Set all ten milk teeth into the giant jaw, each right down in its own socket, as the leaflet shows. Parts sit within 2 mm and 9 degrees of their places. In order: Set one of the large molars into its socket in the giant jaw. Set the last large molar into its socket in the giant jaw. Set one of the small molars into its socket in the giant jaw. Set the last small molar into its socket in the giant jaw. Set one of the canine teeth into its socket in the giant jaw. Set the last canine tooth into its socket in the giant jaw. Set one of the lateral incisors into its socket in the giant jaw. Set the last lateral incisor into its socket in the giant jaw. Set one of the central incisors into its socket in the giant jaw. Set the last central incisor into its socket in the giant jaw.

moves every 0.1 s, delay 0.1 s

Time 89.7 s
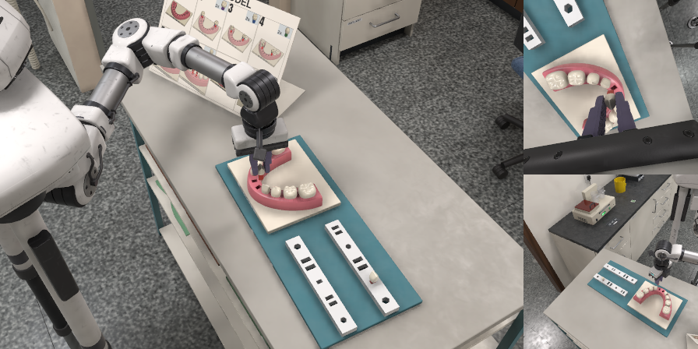C550 R496755466501600500403501477016e426710522

R496521509
R500517502
R501509501
R500503500
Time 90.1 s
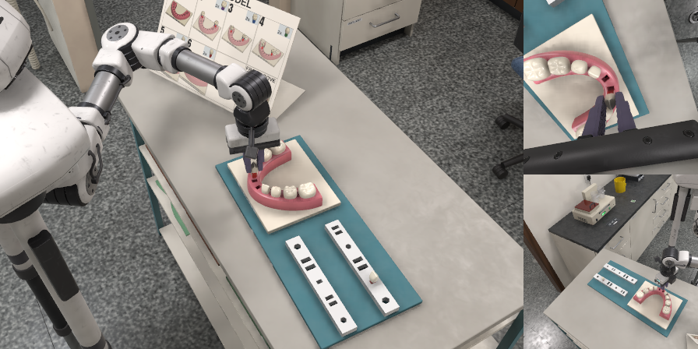C550 R493761472501600500403501478016e420714524

hold
hold
hold
R500501500
R500502499
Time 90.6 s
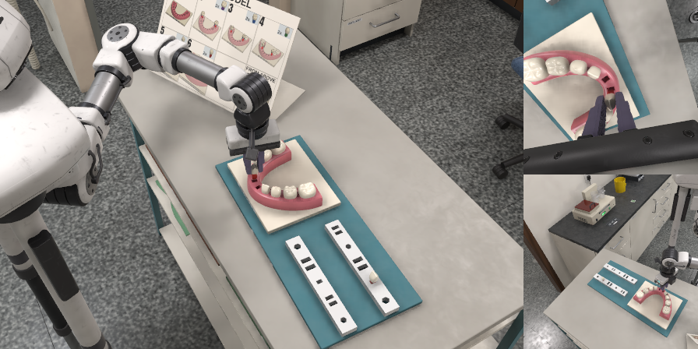C550 R493762472501600500403501478016e420715524

R500504499
R500505500
R500506500
R500507500
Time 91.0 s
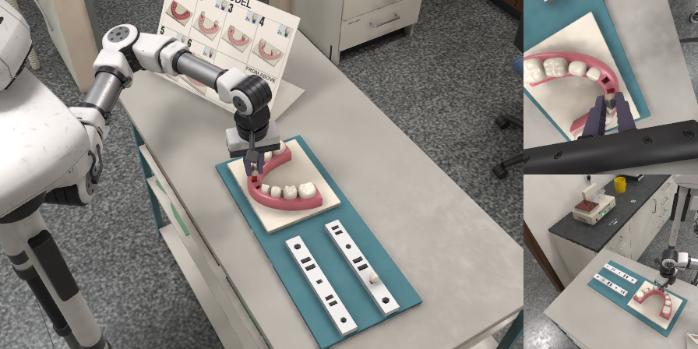C550 R493764472501600500403501478016e420715524

R500507500
R500506500
R500506500
R500506500
